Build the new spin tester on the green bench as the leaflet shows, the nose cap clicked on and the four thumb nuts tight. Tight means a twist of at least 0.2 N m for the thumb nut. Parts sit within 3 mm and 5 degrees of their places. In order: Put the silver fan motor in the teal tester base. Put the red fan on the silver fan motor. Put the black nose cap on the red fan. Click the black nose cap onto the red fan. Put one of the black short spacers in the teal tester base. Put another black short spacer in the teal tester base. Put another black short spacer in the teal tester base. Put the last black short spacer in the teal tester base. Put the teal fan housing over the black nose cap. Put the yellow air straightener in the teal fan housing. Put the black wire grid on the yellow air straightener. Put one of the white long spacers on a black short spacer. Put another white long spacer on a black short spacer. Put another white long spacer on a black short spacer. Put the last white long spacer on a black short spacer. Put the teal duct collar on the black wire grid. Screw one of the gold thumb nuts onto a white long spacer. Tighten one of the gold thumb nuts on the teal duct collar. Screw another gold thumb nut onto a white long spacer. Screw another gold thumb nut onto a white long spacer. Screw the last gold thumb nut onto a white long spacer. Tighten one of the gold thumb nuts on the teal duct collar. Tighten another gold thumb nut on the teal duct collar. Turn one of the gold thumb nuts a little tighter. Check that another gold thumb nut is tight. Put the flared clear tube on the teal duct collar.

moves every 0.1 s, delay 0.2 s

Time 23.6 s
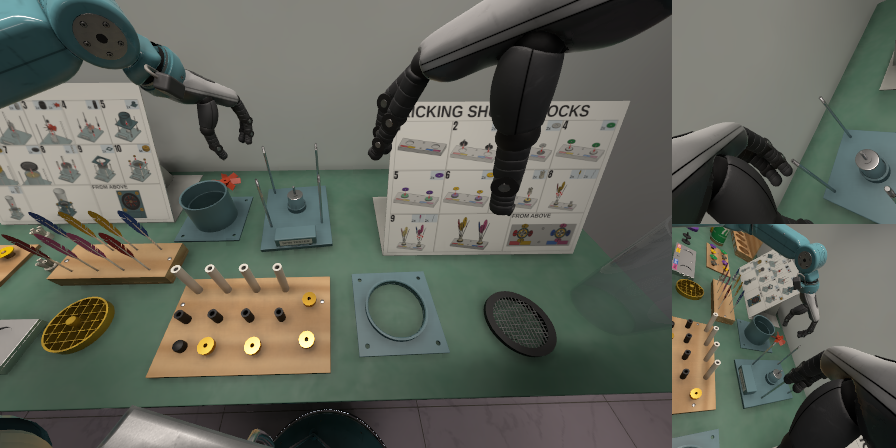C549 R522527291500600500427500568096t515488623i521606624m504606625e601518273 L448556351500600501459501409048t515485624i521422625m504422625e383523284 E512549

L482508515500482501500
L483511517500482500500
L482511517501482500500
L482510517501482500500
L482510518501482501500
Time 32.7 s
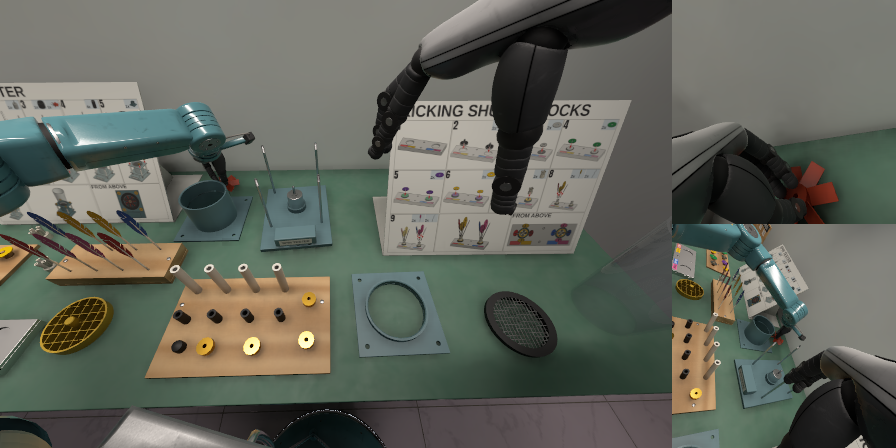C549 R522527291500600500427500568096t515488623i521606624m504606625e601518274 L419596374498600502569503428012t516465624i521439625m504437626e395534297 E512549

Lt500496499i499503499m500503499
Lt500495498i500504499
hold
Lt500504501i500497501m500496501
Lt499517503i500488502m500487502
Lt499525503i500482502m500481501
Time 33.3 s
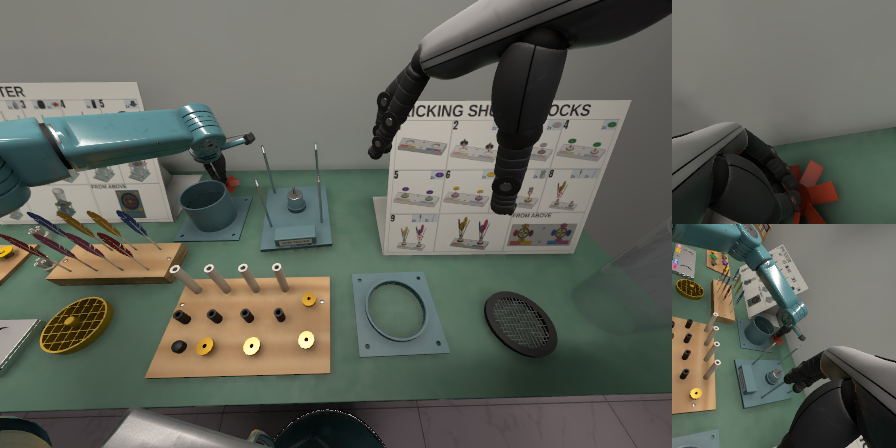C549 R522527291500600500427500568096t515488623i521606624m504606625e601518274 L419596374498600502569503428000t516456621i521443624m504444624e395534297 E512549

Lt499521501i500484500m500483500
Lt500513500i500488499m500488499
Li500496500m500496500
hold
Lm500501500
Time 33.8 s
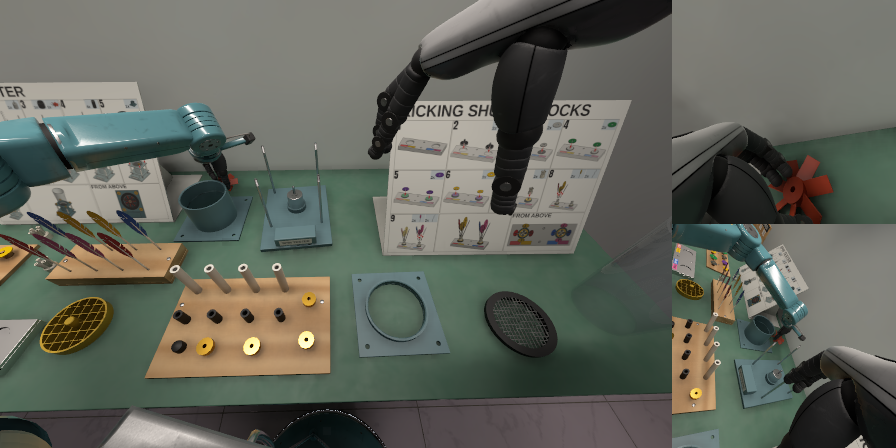C549 R522527291500600500427500568096t515488623i521606624m504606625e601518274 L419596374498600502569503428046t515482624i521422625m504422625e395534297 E512549

Li500501500m500501500
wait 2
L500499503500501500500t500505500i500495500m500495500
L500498506500502500500t500511500i500489500m500489500
L501498508500503500500t500516500i500485500m500484500
L501499508500503499500t500517500i500484500m500483500
L501499507499502499500m500489500
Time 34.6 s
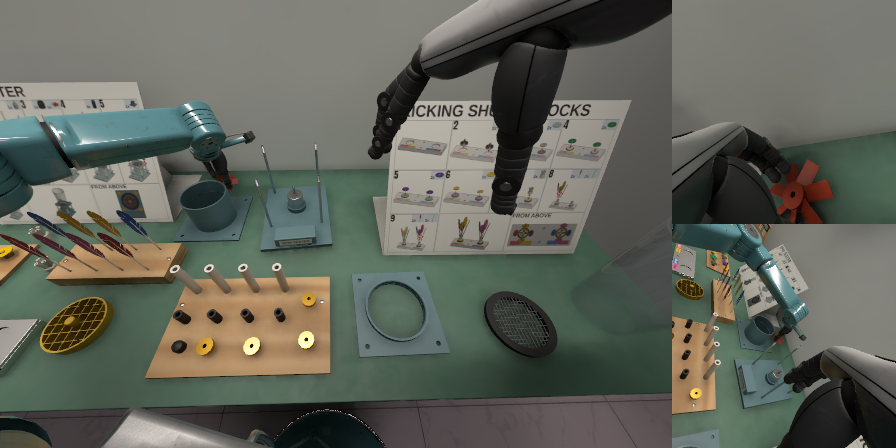C549 R522527291500600500427500568096t515488623i521606624m504606625e601518274 L419596376498600502568503427062t515491624i521414626m504415625e395534297 E512549

L501499507500502500500
L501501505
L500504502
L500506500500500500500
L500506500
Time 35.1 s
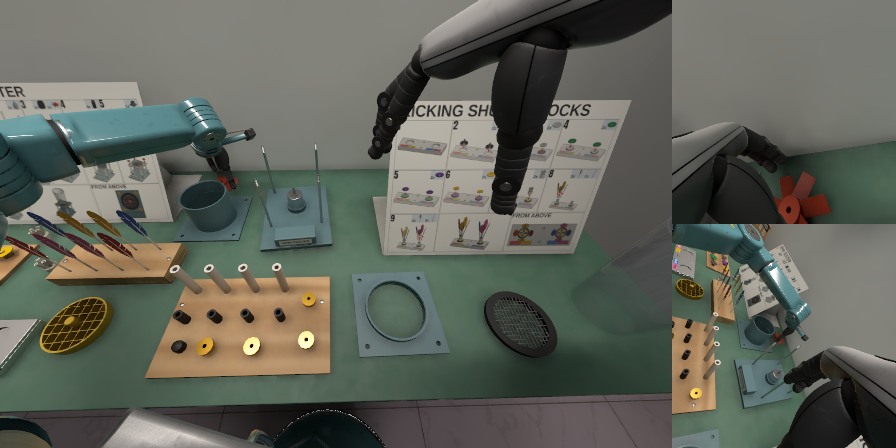C549 R522527291500600500427500568096t515488623i521606624m504606625e601518274 L420596379498600502565503424090t515506624i521401626m504401625e397534299 E512549

L500505500
L500505500
L500504500
hold
hold
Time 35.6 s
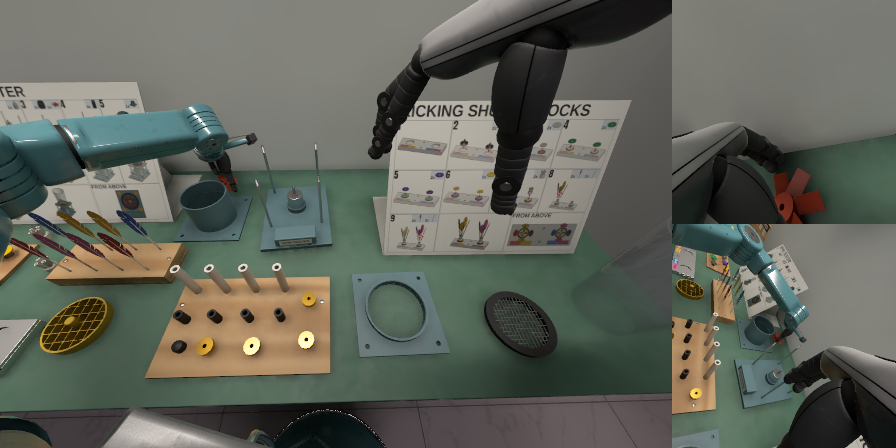C549 R522527291500600500427500568096t515488623i521606624m504606625e601518274 L420599379498600502565503424090t515506624i521401626m504401625e397535299 E512549

hold
Lt500494500i500504500m500505500
hold
Lt500494500i500504500m500505500
Lt500494500i500504500m500505500
Lt500499500i500504500m499500500
Li500504500
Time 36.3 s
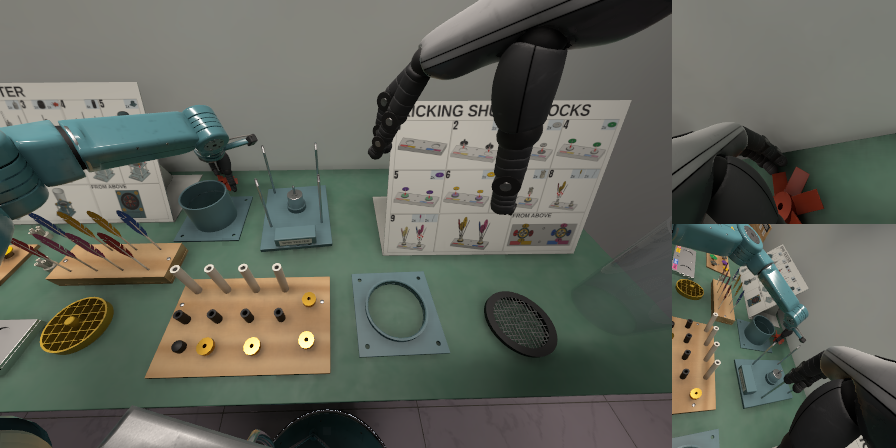C549 R522527291500600500427500568096t515488623i521606624m504606625e601518274 L420599379498600502565503424080t515500624i521405626m504405625e397536299 E512549

Li500504500
Li500504500m501500500
Li500504500
Li500504500
Li500504500
Li500504500
Li500504500
Li500505500
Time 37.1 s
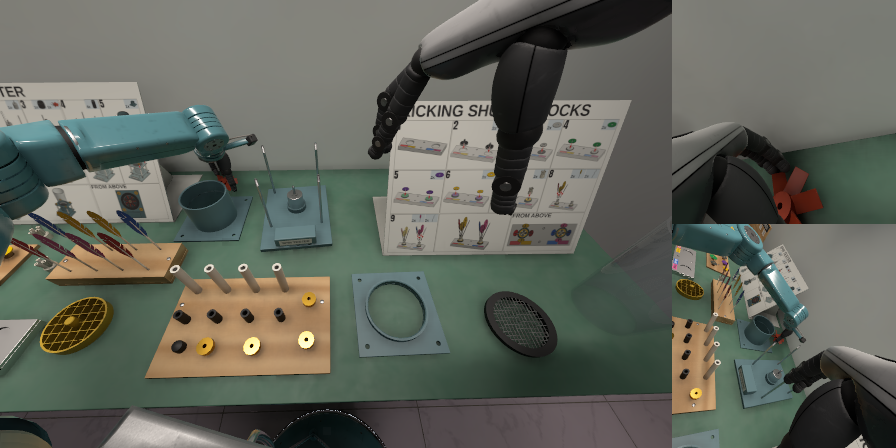C549 R522527291500600500427500568096t515488623i521606624m504606625e601518274 L420599379498600502565503424075t516500624i521416626m504404625e397535299 E512549

Li500505500
Li500505500
Li500505500
Li500505500
Li500506500
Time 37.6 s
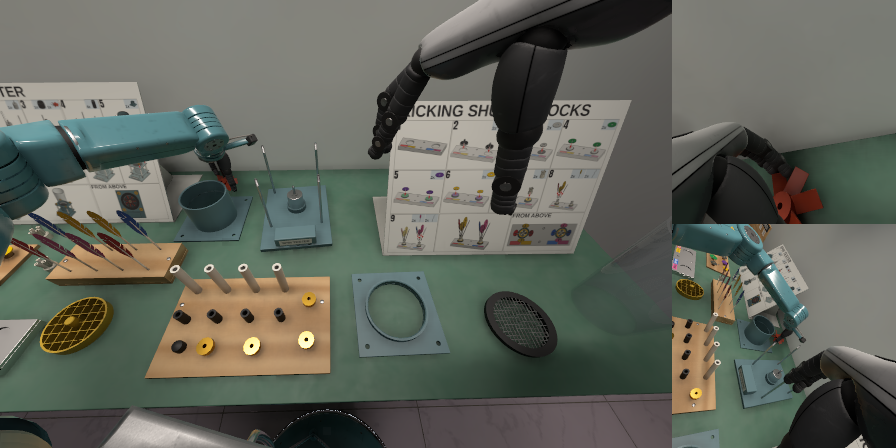C549 R522527291500600500427500568096t515488623i521606624m504606625e601518274 L420599379498600502565503424071t516500624i521423626m504404625e397535299 E512549

Li500506500
Lt500498500i500501500
L500498500t500493501i500502499m500502500
L500496500t500490501i500503499m500503500
L500495500
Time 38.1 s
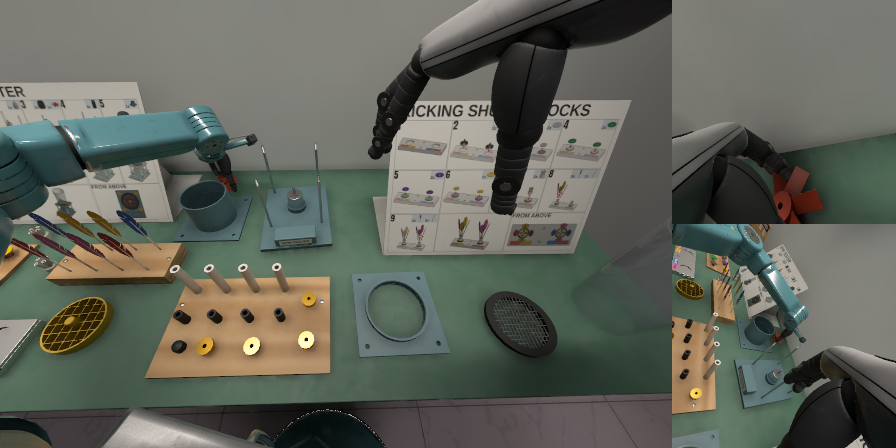C549 R522527291500600500427500568096t515488623i521606624m504606625e601518274 L419599379498600502565503424068t516500624i521429626m504404625e397535299 E512549

L500496500
L500496500i500504499m500504500
L500496500
L500496500t500496500i500504500m500502500
L500496500m500502500
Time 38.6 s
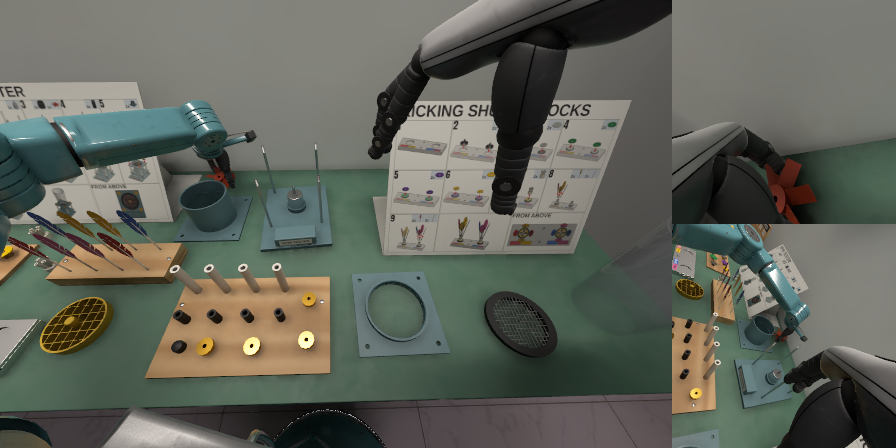C549 R522527291500600500427500568096t515488623i521606624m504606625e601518274 L420597379498600502565503424058t516493625i521432625m504407625e397535299 E512549

L499497500i500504500
Lt500495499i500504499m500503500
hold
Lt500494500i500504499
Lt500493500i500504500m500503500
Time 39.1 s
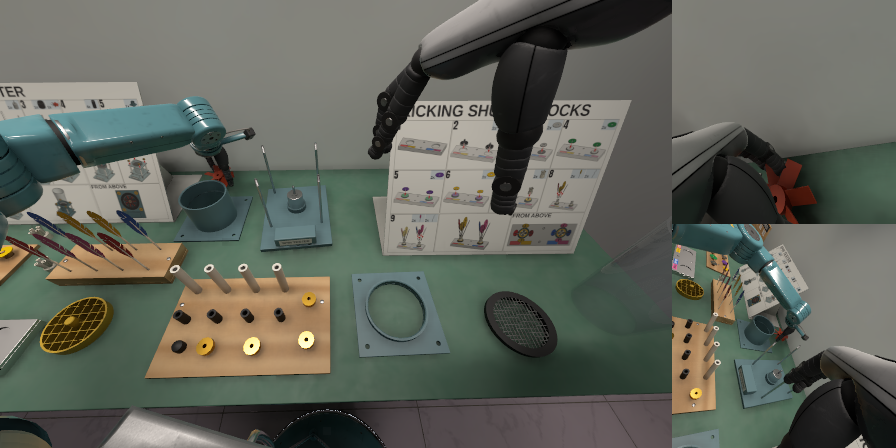C549 R522527291500600500427500568096t515488623i521606624m504606625e601518274 L419595379498600502565503424056t515493624i521434625m504410625e397534298 E512549

Lt500494500i500504500m500504500
Lt500499500i500497501m500501500
Lt500495500i500502501m500505500
Lt500495500m500505500
Li500505500
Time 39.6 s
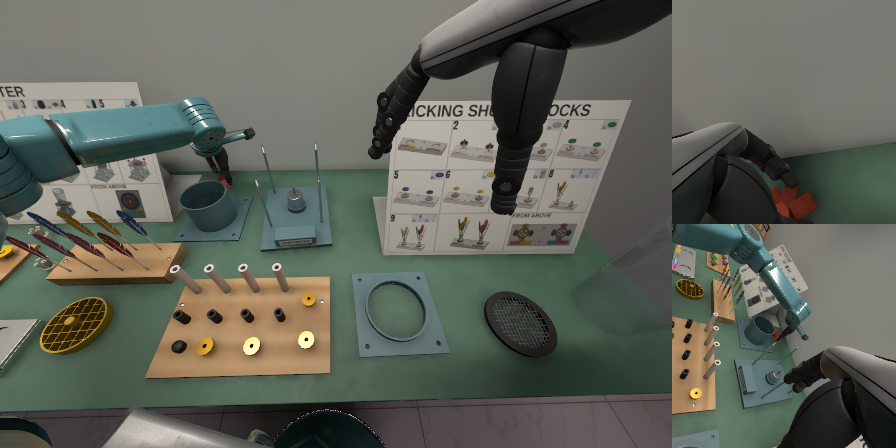C549 R522527291500600500427500568096t515488623i521606624m504606625e601518274 L419595379498600502565503424045t515485624i521437625m505413625e397534298 E512549

Lt500495500i500506500m500505500
Lt500496500i500506500m500505500
Lt499496500i500506500m500505500
Lt499496500i500506500m500505500
Lt500495500m499505500
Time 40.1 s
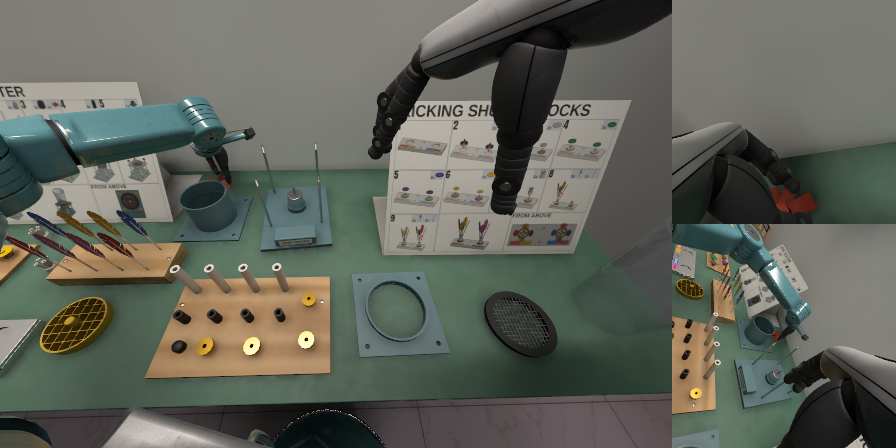C549 R522527291500600500427500568096t515488623i521606624m504606625e601518274 L419595379498600502565503424029t516478624i521445626m505422625e397534298 E512549

Lt500495500m499505500
Lt500495500m500505500
Lt500495500m500505500
Lt500495500m500505500
Lt500495500m500505500
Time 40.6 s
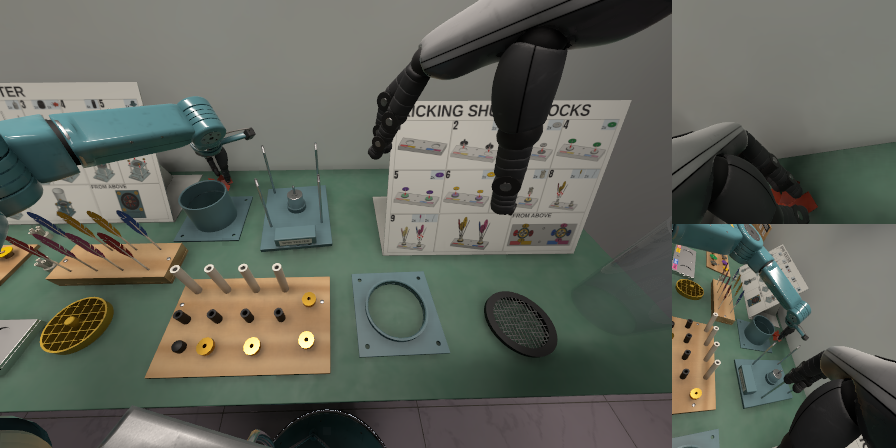C549 R522527291500600500427500568096t515488623i521606624m504606625e601518274 L419595379498600502565503424016t515471624i521450626m504430625e397534298 E512549

Lt500495500m500505500
Lt500495500m500505500
Lt500495500m500505500
Li500499500m500506500
L500500500500502500500t500506500i500487500m500499500
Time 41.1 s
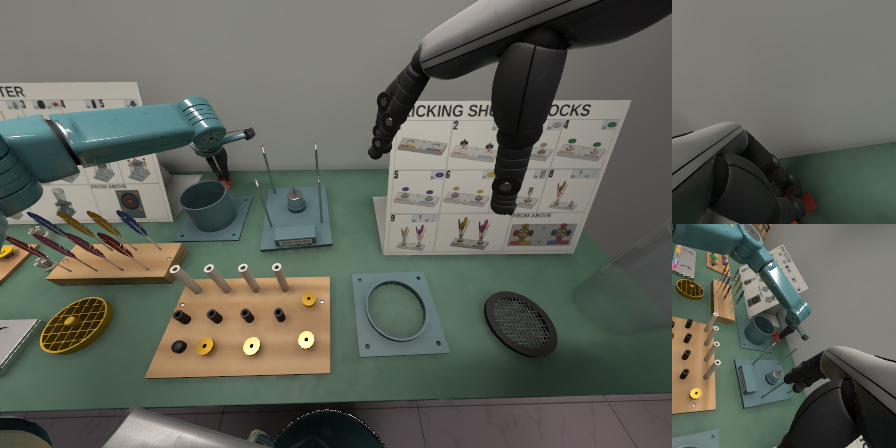C549 R522527291500600500427500568096t515488623i521606624m504606625e601518274 L419595379498600502565503424005t515463625i521450626m504438625e397534298 E512549

L499500499500505500500t500512500i500483500m500492500
L498500498500507500500
L497499497500509500500
L497499497500510500500
L497500497500510500500
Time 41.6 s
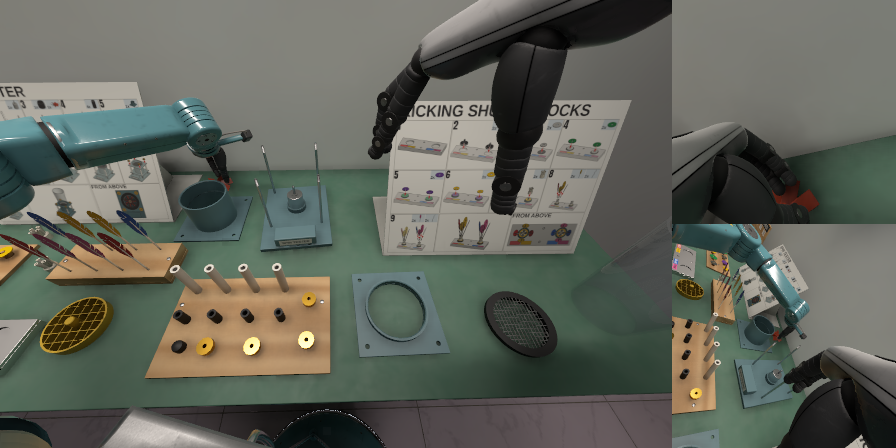C549 R522527291500600500427500568096t515488623i521606624m504606625e601518274 L419595379498600502559503420024t515473625i521434626m504433625e395534297 E512549

L496500497499510501500
L496500498499510501500
L497500498500510500500e492497492
L497500497500511500500
L496500497500510500500
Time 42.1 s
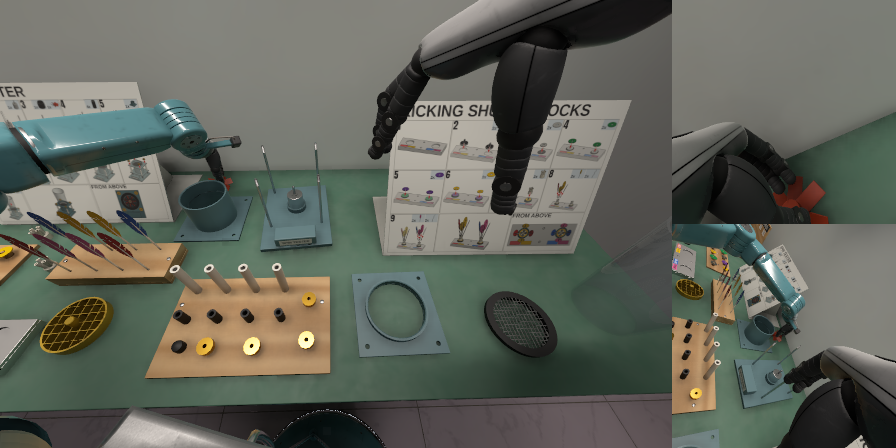C549 R522527291500600500427500568096t515488623i521606624m504606625e601518274 L417595377497600502543503410026t515474625i521433626m504432625e390534293 E512549

L496501497500510500500
L496500497500510500500
L497499497500510500500
L496500497500510501500
L497500497500509501500
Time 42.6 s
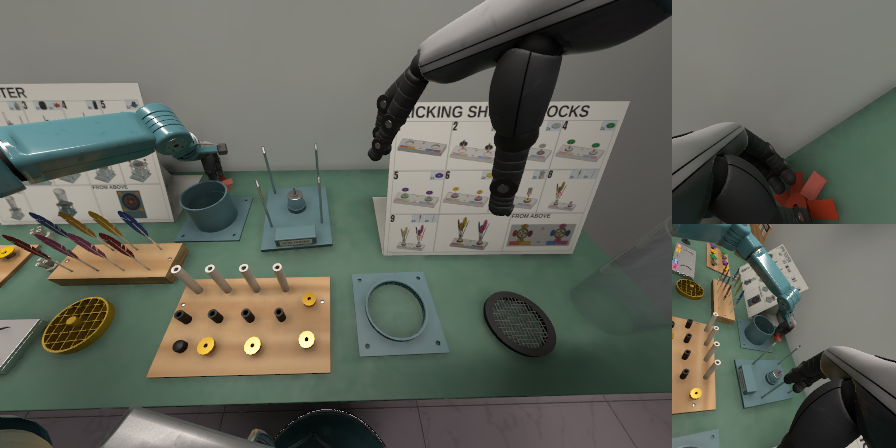C549 R522528292500600500427500568096t515488623i521606624m504606625e601518274 L415596376497600502526503403026t515474625i521433626m504432625e386535289 E512549

L497500498500507500500
L498501499500505500500
L499503499
L500504499
L500503500
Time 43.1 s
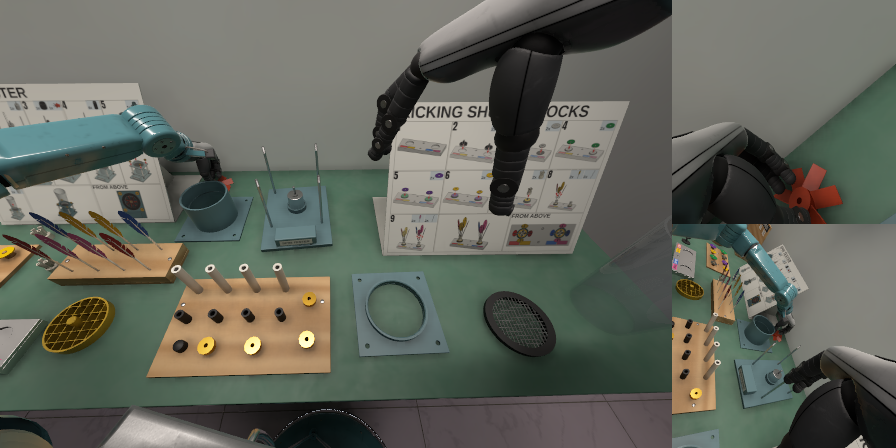C549 R522528292500600500427500568096t515488623i521606624m504606625e601518274 L414596375497600503513503401026t515474625i521433626m504432625e383535286 E512549

hold
hold
hold
L501500500499501500500
L501501500
L500502500
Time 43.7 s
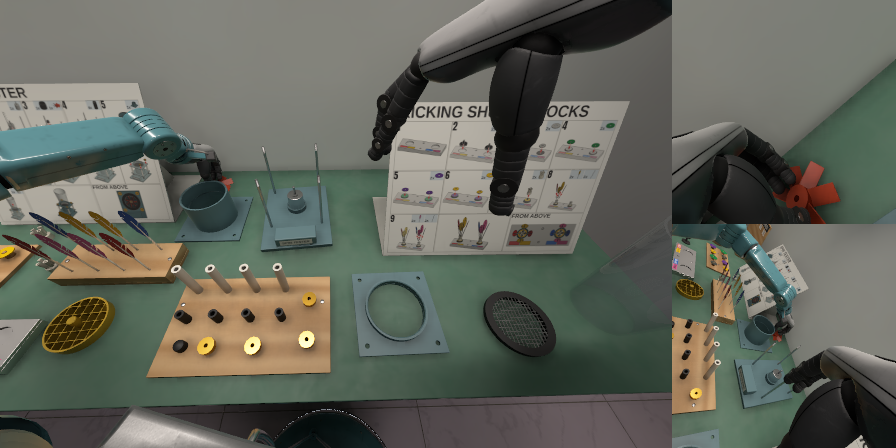C549 R522528292500600500427500568096t515488623i521606624m504606625e601518274 L414597375497600502513503401026t515474625i521433626m504432625e383535286 E512549

L500503500
hold
L500502500
L500503500
L500504500
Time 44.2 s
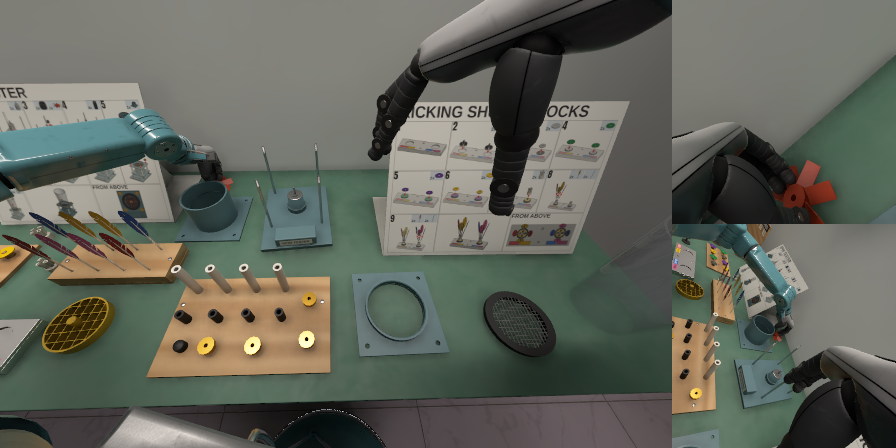C549 R522528292500600500427500568096t515488623i521606624m504606625e601518274 L414598375497600502512502401026t515474625i521433626m504432625e384535287 E512549

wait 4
Lt500497500i500502500m500502500
Lt500493500i500506500m500505500
Li500501500m500505500
Lt500492500m500506500
Lt500497499m500506500
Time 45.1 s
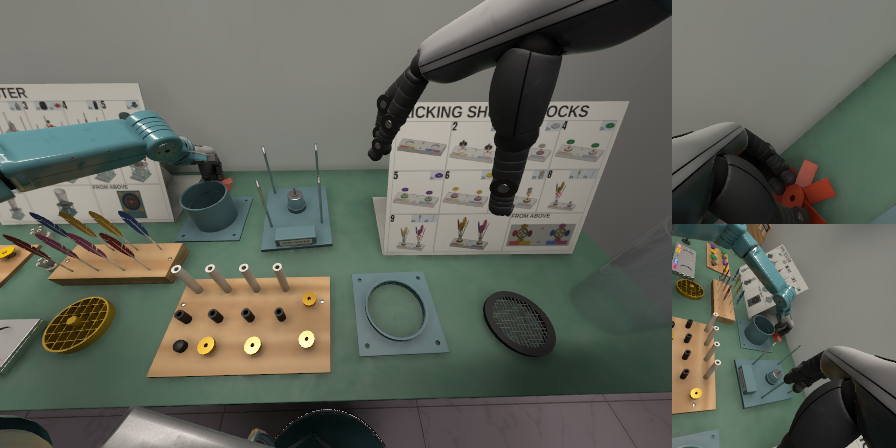C549 R522528292500600500427500568096t515488623i521606624m504606625e601518274 L414598375497600502512503401024t515473625i521434626m504434625e384536287 E512549

hold
Lt500493498i500502499m501502498
L500504499t501487497i500505499m501503498
Lt501488498
hold
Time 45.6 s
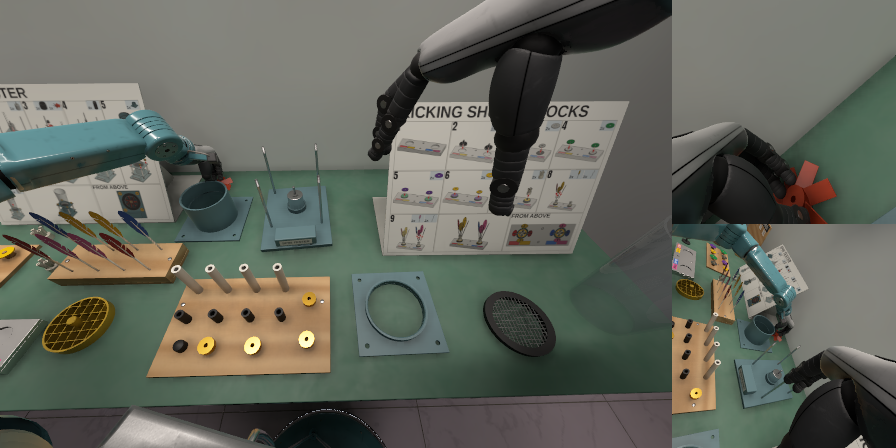C549 R522528292500600500427500568096t515488623i521606624m504606625e601518274 L414598375497600502512503401022t515472625i521434625m504437626e384536287 E512549

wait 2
L500503500
L500502500
L500501500
hold
L500500499
L500499499
L500499500t500493498
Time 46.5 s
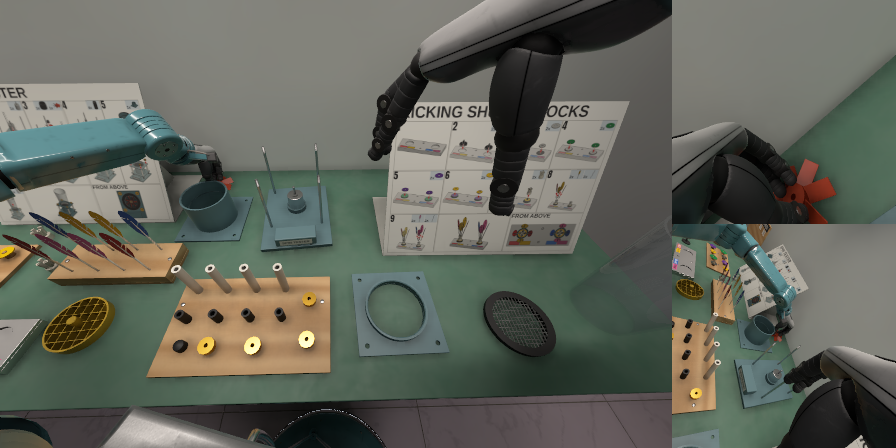C549 R522528292500600500427500568096t515488623i521606624m504606625e601518274 L414598375497600502512502401018t515469625i521435626m504437626e384536287 E512549

L500499501
L500499500
Li500502499
hold
hold
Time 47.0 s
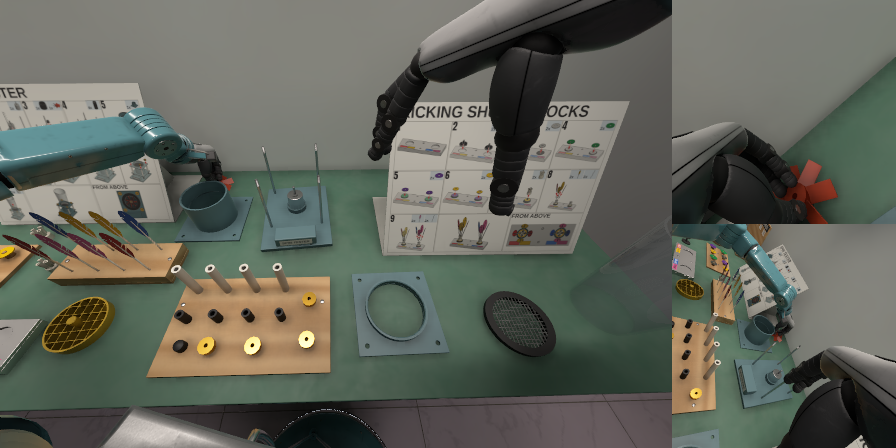C549 R522528292500600500427500568096t515488623i521606624m504606625e601518274 L414597375497600502512502401015t516467624i521437625m504437626e384535287 E512549

L500501502
L501501503
L501501503
L501501503
L501501503
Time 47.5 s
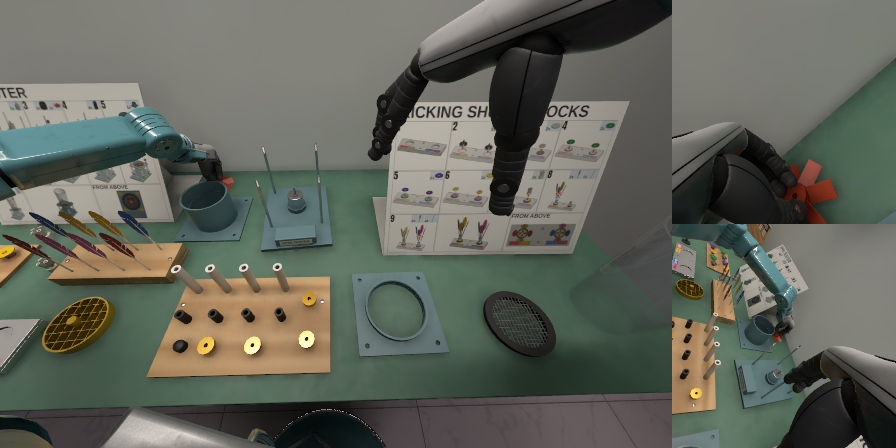C549 R522528292500600500427500568096t515488623i521606624m504606625e601518274 L414597376497600502512502401014t516466624i521437625m504437626e384535287 E512549

L501501503
hold
Lt500495499
Lt500494499i500501500
hold
hold
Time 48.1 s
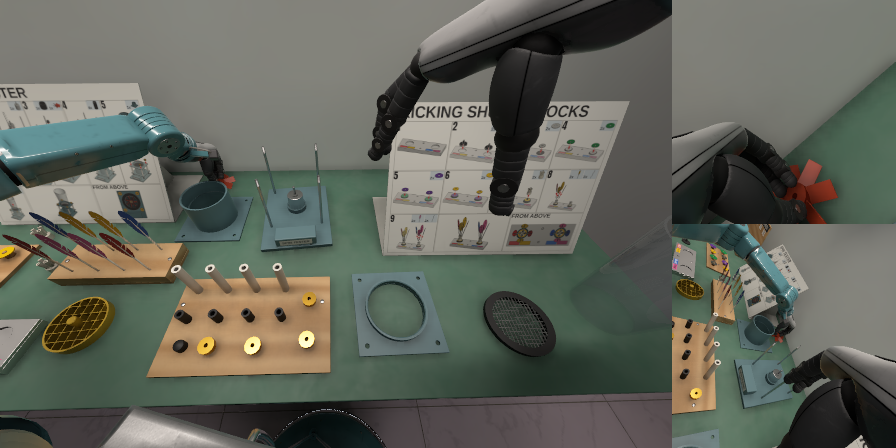C549 R522528292500600500427500568096t515488623i521606624m504606625e601518274 L415597377497600502512502401014t516467624i521437625m504437626e385536288 E512549

L500500500t500498500i500498501m500500499
L500499500500499499500t499515502i500484503m500486502
L500498500500498499500t499534501i500469502m500472501
L499499500500496500500t500538499i500467499m500469500
L499499500500493500500m500477498
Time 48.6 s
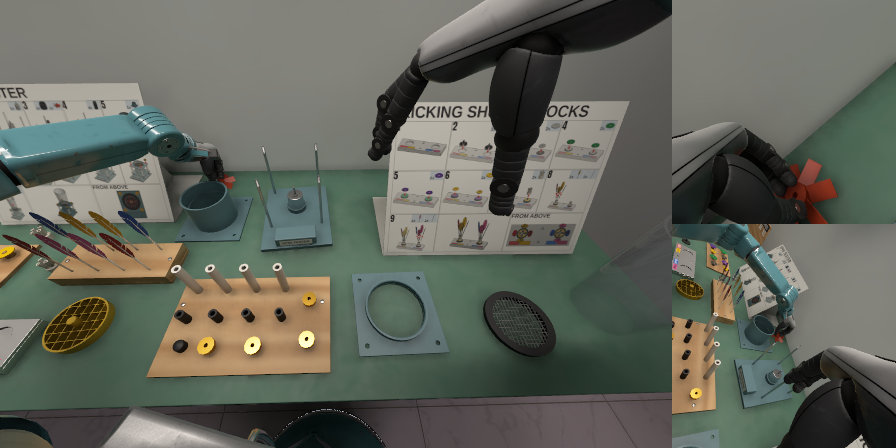C549 R522528292500600500427500568096t515488623i521606624m504606625e601518274 L415597377497600502512502401021t515469625i521433626m504433626e385536288 E512549

L500499500499491499500m500489498
L500500500499490499500e504496505
L499500500499489500500
L500499500500489500500
L500499500500489499500
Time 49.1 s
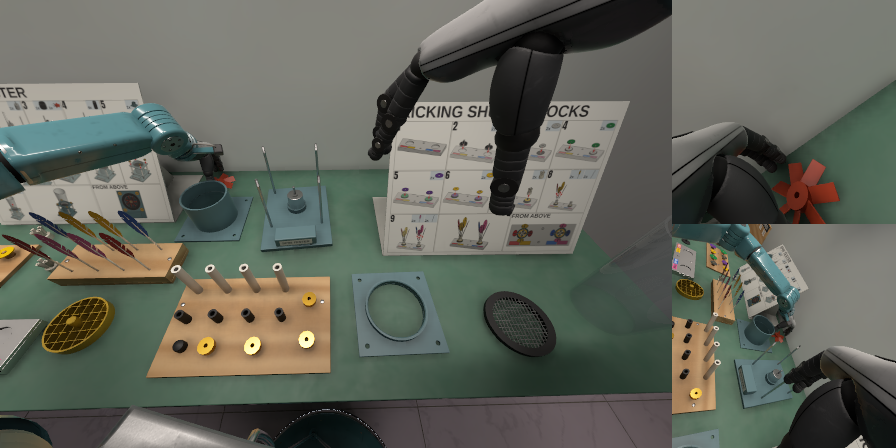C549 R522527291500600500427500568096t515488623i521606624m504606625e601518274 L414596376498600501525501403091t515506625i521400625m504400625e386534289 E512549

L499500500499489499500
L499500500499489499500
L500500500499489499500
L500500500499490499500
L500500500500492500500
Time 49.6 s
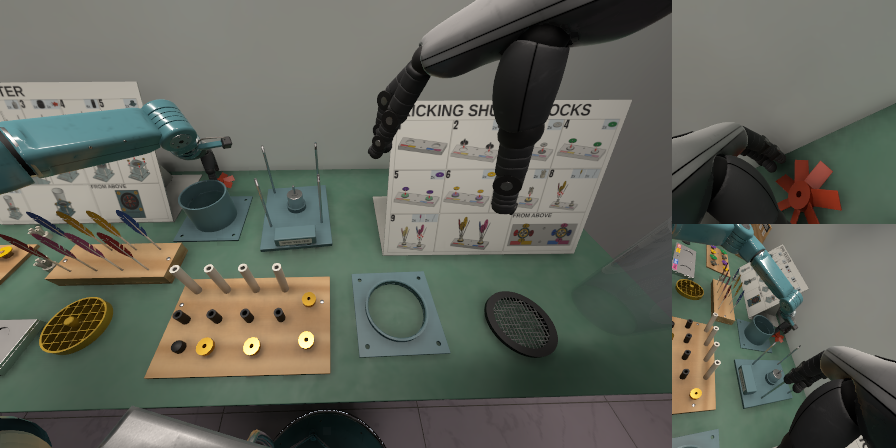C549 R522527291500600500427500568096t515488623i521606624m504606625e601518273 L414596376500600499544500410091t515506625i521400625m504400625e388534291 E512549

L499499500500494500500
hold
L500500500500499500500
hold
hold
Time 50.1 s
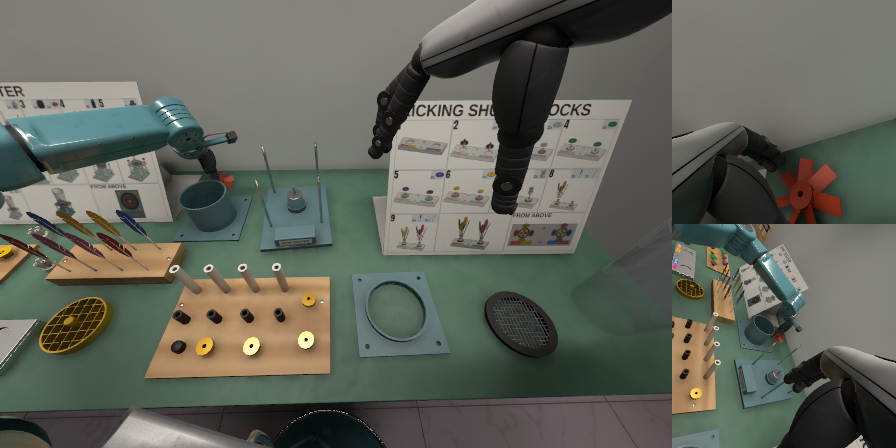C549 R522527291500600500427500568096t515488623i521606624m504606625e601518274 L414595376501600499556499417091t515506625i521400625m504400625e390534293 E512549

hold
L500501501
L500503502500499500500
L501504502
L501504501499499500500
L500504500
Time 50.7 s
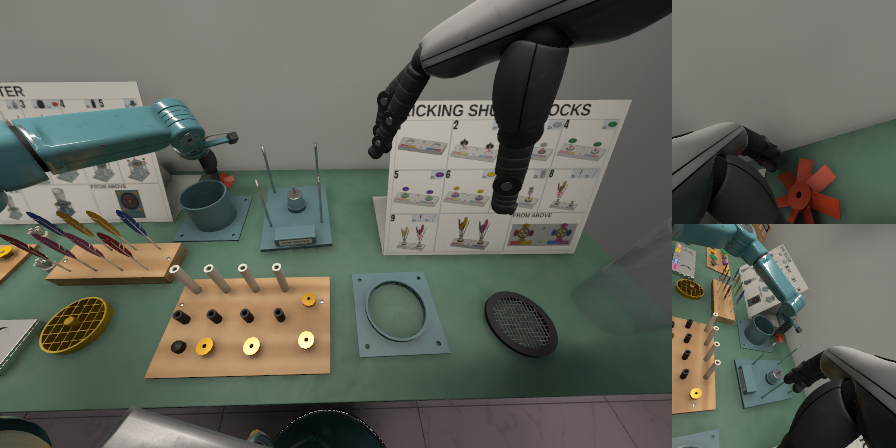C549 R522527291500600500427500568096t515488623i521606624m504606625e601518274 L414596376501600499556499417091t515506625i521400625m504400625e391534293 E512549

L500504500
L500504500
L500503500
L500502500
hold
